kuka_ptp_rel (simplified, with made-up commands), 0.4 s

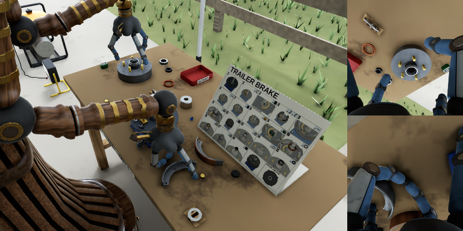R joints 0 -18 4 96 1 -78 -22, 376 -271 7, 0 0 -100, 95 31 0, 9, tips 0 -14 162, 132 0 169, 0 15 162, -128 0 170. L joints 2 -1 -2 107 0 -106 1, 526 233 197, 0 0 -100, -100 1 0, 113, tips 0 66 179, 146 0 158, 0 -66 179, -144 0 159. Torso joints 675. Base. Camera 22 -794 797, 45 60 -66, 81 -59 0

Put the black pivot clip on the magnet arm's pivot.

R: PTP_REL {A1 0.02, A2 -0.84, A3 0.08, A4 4.05, A5 0.07, A6 -3.21, A7 -0.04}
R: GRIP(0.0)
R: SET_index({index_x -5.9, index_y -0.1, index_z 3.1})
R: SET_middle({middle_x -1.0, middle_y -1.0, middle_z 0.1})
R: SET_ring({ring_x 10.2, ring_y 0.0, ring_z 5.8})
L: GRIP(113.5)
